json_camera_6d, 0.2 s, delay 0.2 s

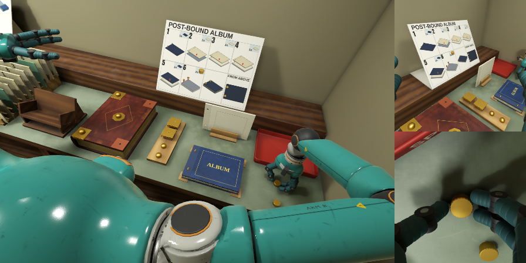R 297 188 767, -7 69 72, 75 51 -42, 24, tips 0 -21 143, 12 19 145, -12 22 145. L -416 -251 602, 91 -19 37, 39 66 -64, 126, tips 0 75 145, 12 -74 147, -12 -74 147. Base. Camera 676, 7 -69 -72
{"right": {"position": [0.297, 0.188, 0.767], "rotation": [0.653, -0.513, 0.557, 0.754, 0.506, -0.418], "gripper": 0.024, "thumb": [0.000, -0.021, 0.143], "index": [0.012, 0.019, 0.145], "middle": [-0.012, 0.022, 0.145]}, "left": {"position": [-0.416, -0.251, 0.602], "rotation": [0.127, -0.724, -0.679, 0.392, 0.665, -0.636], "gripper": 0.126, "thumb": [0.000, 0.075, 0.145], "index": [0.012, -0.074, 0.147], "middle": [-0.012, -0.074, 0.147]}, "base": [0.000, 0.000, 0.000]}

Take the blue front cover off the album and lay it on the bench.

{"right": {"position": [0.299, 0.158, 0.737], "rotation": [0.660, -0.508, 0.553, 0.748, 0.511, -0.423], "gripper": 0.039, "thumb": [0.000, -0.030, 0.146], "index": [0.012, 0.028, 0.147], "middle": [-0.012, 0.027, 0.147]}, "left": {"position": [-0.416, -0.251, 0.602], "rotation": [0.127, -0.723, -0.679, 0.392, 0.665, -0.636], "gripper": 0.126, "thumb": [0.000, 0.075, 0.145], "index": [0.012, -0.074, 0.147], "middle": [-0.012, -0.074, 0.147]}, "base": [0.000, 0.000, 0.000]}
